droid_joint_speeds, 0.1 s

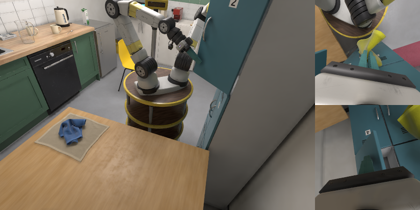R joints -28 -34 7 140 2 23 -7, 375 34 507, 66 50 -57, -61 79 -1, 0. L joints -44 -43 -23 116 -21 105 31, 228 264 514, 1 -8 -100, -17 98 -8, 7. Camera 1045 -583 873, -68 39 -62, 44 90 8

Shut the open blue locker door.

[0.87, 0.34, 1.31, -0.21, -0.14, -0.28, 0.82, 1.00, 0.00, 0.00, 0.00, 0.00, 0.00, 0.00, 0.00, 0.96]
